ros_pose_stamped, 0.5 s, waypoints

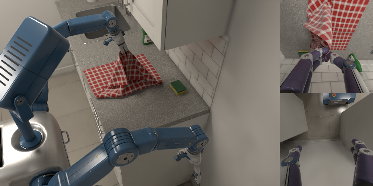R 659 -225 1014, 0 0 -100, 0 100 0, 126, tips 0 -75 146, 12 74 147, -12 74 147. L 615 484 1184, 31 11 -94, -8 99 9, 0, tips 0 7 146, 12 -2 148, -12 -2 147. Camera 253 -686 2095, 25 65 -72, 93 -38 -2
right_pose: {position: {x: 0.6593, y: -0.2249, z: 1.0144}, orientation: {x: 0.000, y: -1.000, z: 0.000, w: 0.001}}
right_gripper: {position: 0.1261}
right_thumb: {thumb_x: 0.0000, thumb_y: -0.0749, thumb_z: 0.1456}
right_index: {index_x: 0.0115, index_y: 0.0736, index_z: 0.1467}
right_middle: {middle_x: -0.0115, middle_y: 0.0736, middle_z: 0.1467}
left_pose: {position: {x: 0.6147, y: 0.4840, z: 1.1841}, orientation: {x: -0.033, y: 0.985, z: 0.051, w: 0.159}}
left_gripper: {position: 0.0000}
left_thumb: {thumb_x: 0.0000, thumb_y: 0.0075, thumb_z: 0.1460}
left_index: {index_x: 0.0115, index_y: -0.0019, index_z: 0.1477}
left_middle: {middle_x: -0.0115, middle_y: -0.0021, middle_z: 0.1470}

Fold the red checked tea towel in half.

right_pose: {position: {x: 0.6595, y: -0.2244, z: 1.0145}, orientation: {x: 0.000, y: -1.000, z: 0.000, w: 0.000}}
left_pose: {position: {x: 0.6140, y: 0.5534, z: 1.1529}, orientation: {x: -0.018, y: 0.982, z: 0.101, w: 0.160}}
left_thumb: {thumb_x: 0.0000, thumb_y: -0.0104, thumb_z: 0.1368}
left_index: {index_x: 0.0115, index_y: 0.0129, index_z: 0.1402}
left_middle: {middle_x: -0.0115, middle_y: 0.0115, middle_z: 0.1403}
